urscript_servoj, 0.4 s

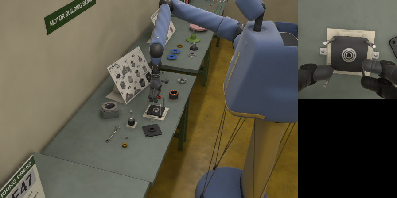R joints 105 26 -115 121 -70 3 103, 610 -75 129, -2 -5 -100, 18 98 -5, 46, tips 0 -35 159, 15 33 161, -15 34 161. Torso joints 750. Base. Camera 417 1676 1319, 11 -82 -56, -99 -14 0
servoj([1.8264, 0.4534, -2.0099, 2.1070, -1.2247, 0.0512, 1.7914])
rq_move(178)
set_thumb([0.000, -0.035, 0.159])
set_index([0.015, 0.033, 0.161])
set_middle([-0.015, 0.034, 0.161])
set_torso([0.750])
set_base([0.000, 0.000, 0.0000])

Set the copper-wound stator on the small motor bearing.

servoj([1.8691, 0.4894, -1.9810, 2.1462, -1.2535, 0.0959, 1.8050])
rq_move(131)
set_thumb([0.000, -0.050, 0.176])
set_index([0.015, 0.047, 0.178])
set_middle([-0.015, 0.047, 0.178])
